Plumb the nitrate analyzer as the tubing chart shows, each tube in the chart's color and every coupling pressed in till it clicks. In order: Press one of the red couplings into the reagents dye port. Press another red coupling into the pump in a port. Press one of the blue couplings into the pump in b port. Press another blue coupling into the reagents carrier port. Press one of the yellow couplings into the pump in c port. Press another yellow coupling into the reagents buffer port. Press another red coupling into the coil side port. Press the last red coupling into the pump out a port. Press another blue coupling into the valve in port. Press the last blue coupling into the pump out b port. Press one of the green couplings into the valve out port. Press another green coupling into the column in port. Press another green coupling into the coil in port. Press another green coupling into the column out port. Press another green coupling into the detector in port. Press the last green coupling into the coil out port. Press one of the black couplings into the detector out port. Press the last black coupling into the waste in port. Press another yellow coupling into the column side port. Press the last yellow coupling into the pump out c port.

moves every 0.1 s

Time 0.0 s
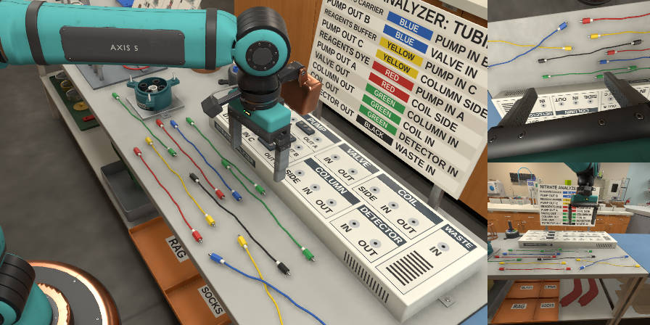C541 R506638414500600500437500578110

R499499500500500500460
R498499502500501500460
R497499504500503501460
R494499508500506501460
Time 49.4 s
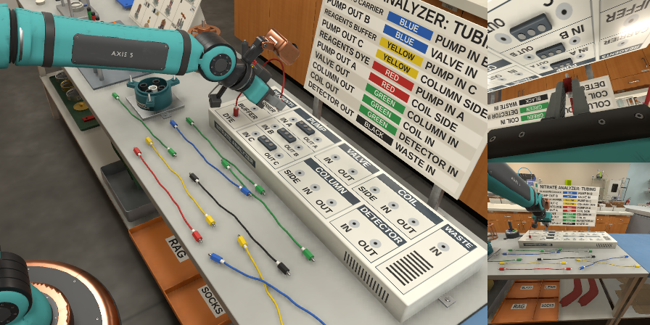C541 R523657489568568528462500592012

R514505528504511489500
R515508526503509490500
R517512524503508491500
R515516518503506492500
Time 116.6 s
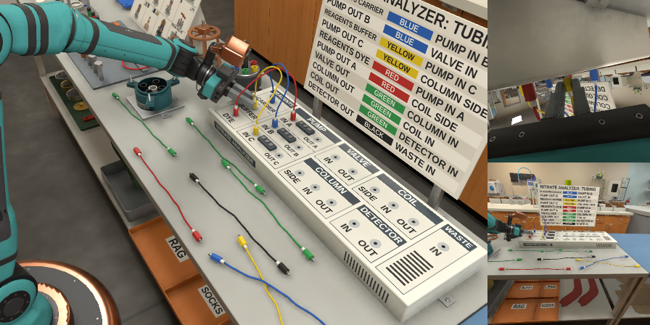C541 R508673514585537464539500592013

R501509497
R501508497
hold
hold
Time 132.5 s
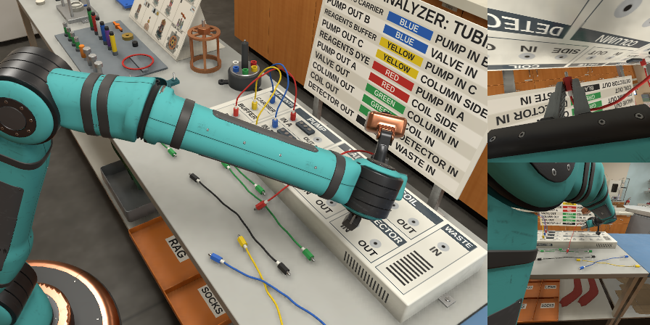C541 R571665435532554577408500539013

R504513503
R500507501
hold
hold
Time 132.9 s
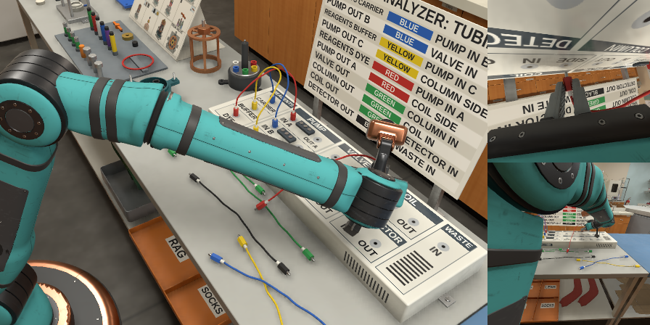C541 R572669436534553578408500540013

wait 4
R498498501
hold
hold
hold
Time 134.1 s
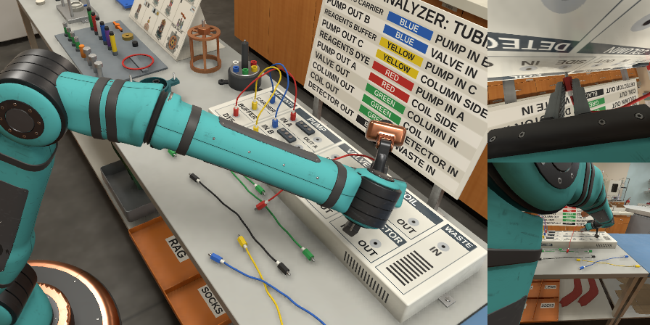C541 R572670436534553578408500540013

R499506501
R499505501
R499504500
R499504500
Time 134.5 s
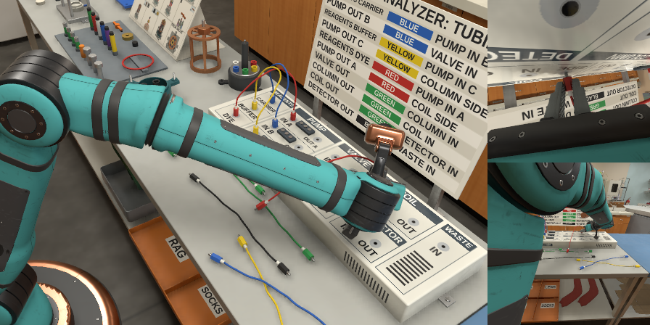C541 R572672436534553578408500539013

R499505500
R499506500
R499507500
R499508500
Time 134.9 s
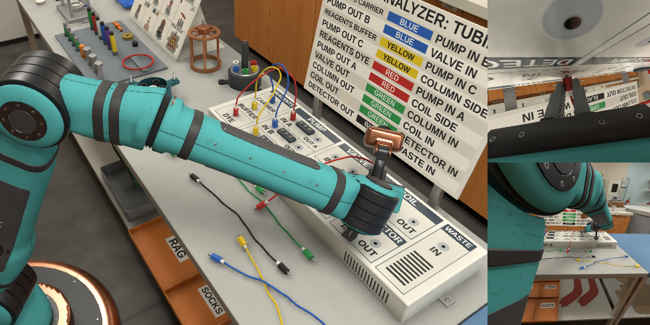C541 R572673436534552578408501539013

R499507500
R499507500
hold
hold
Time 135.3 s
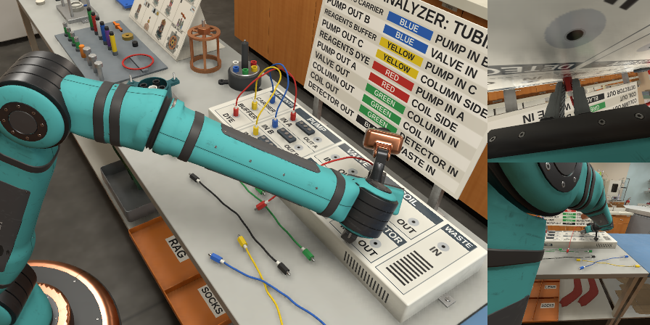C541 R572674436534551579408501540013

R499507500
hold
hold
R499505501
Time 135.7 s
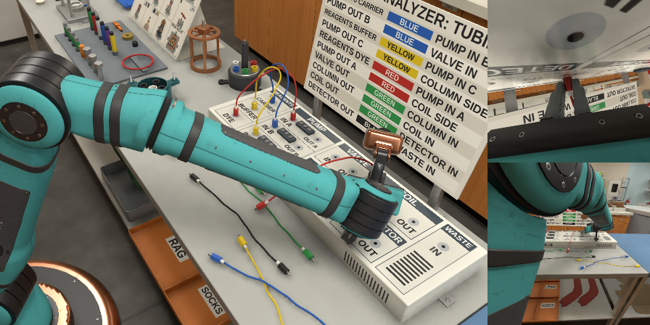C541 R572674436534551579408501539013

R499503501
R499501501
R500500501
R499499501
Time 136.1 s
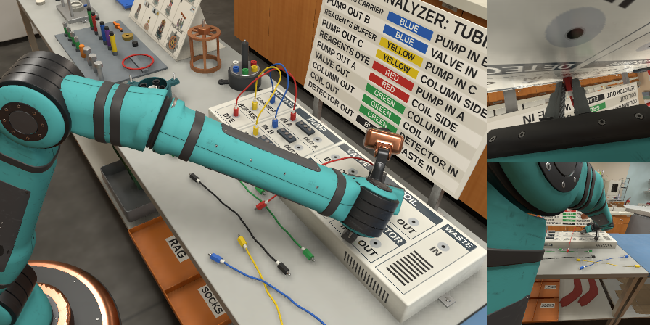C541 R572674436534552578408500539013

hold
hold
R499499501500500500515
R500499501500500500506
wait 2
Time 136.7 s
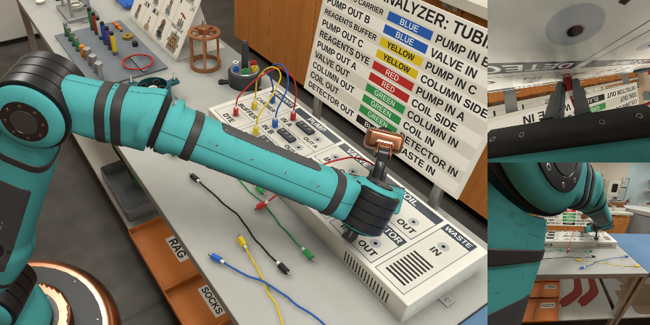C541 R572674436533553578408500539013

hold
hold
R498498500
hold
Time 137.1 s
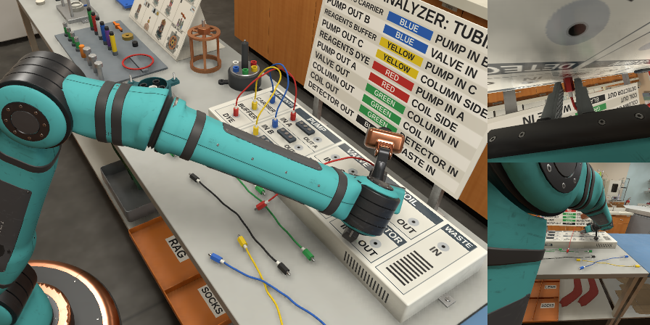C541 R572674436533553578408500539019

hold
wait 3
R498495496
R496492491
R493488484
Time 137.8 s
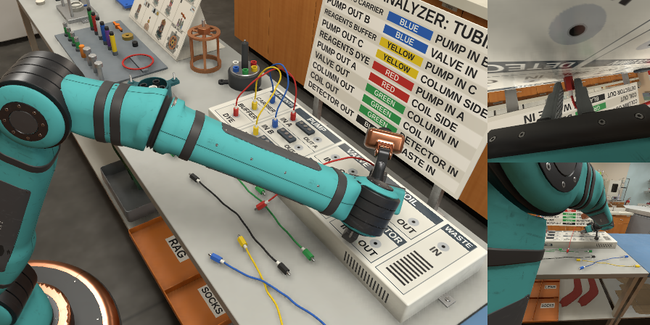C541 R572673435534553578408500539019

R488486480499500500506
R478483477498502501500
R469480475495504502500
R463479474492508504500
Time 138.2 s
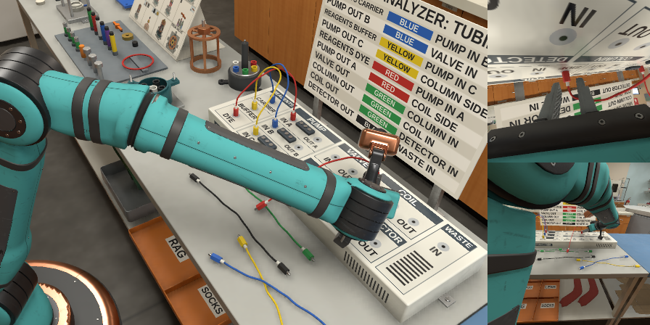C541 R565668427535555576409500541025

R462483475489511505500
R464488476488513507500
R466492478488513507505
R466496482488513508500
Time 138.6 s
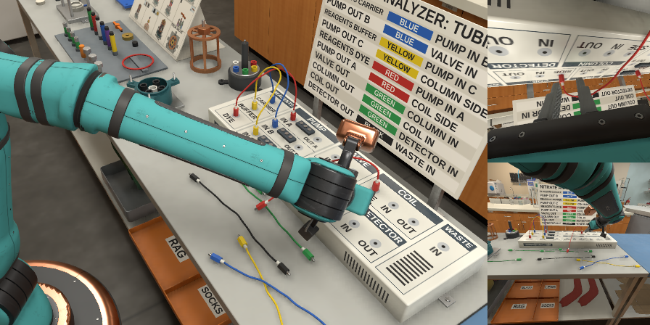C541 R552663418540567562416500554030

R465499486489514508500
R463501489489515509500
R462501492490515508500
R462502496490515508500
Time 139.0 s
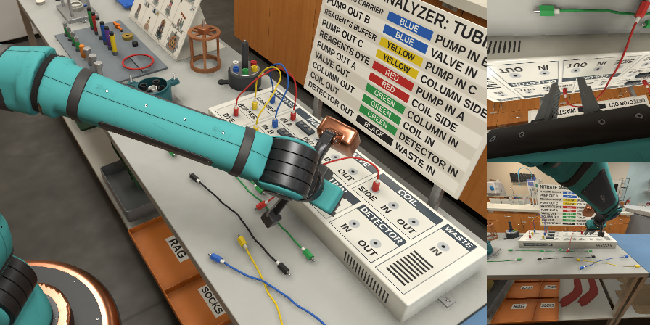C541 R539664414542579545428499569030

R463502499491515509503
R464502502491515509500
R466503505492515509495
R467504509493515509500
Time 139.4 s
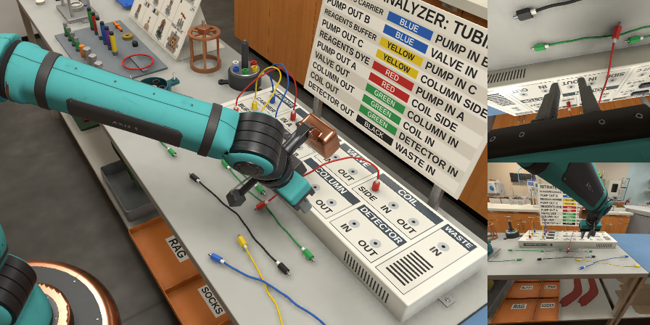C541 R526665414540587528442500582027

R470505512494516509500
R474505515495516509500
R478506518496517509500
R481508520496517509500
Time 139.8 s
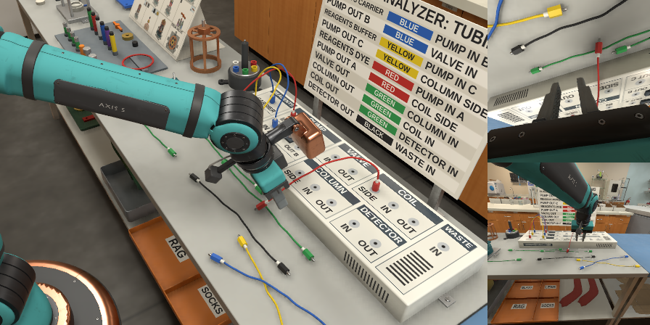C541 R517667419534593514460500592027

R482512522497517509500
R484514524497517508500
R485513524498516507500
R488511523499514506500
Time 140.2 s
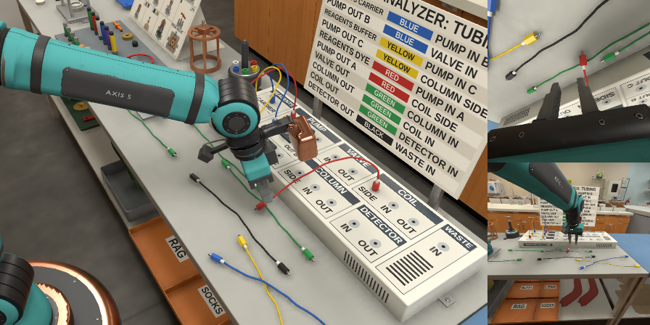C541 R511672428526596504481501598027

R490508521500512505500
R492506516500509504500
R494505512500506503500
R496502506
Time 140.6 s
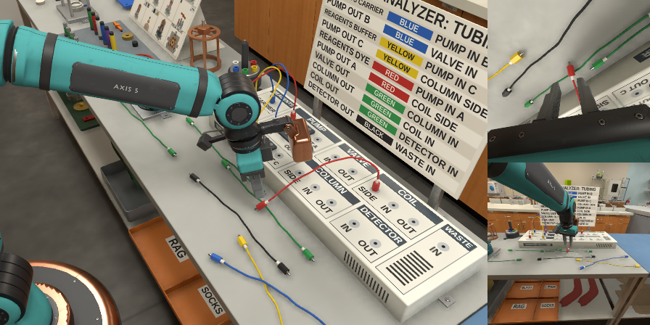C541 R508675434521598501493501600027

R498500503
hold
R499498501500500500500
hold
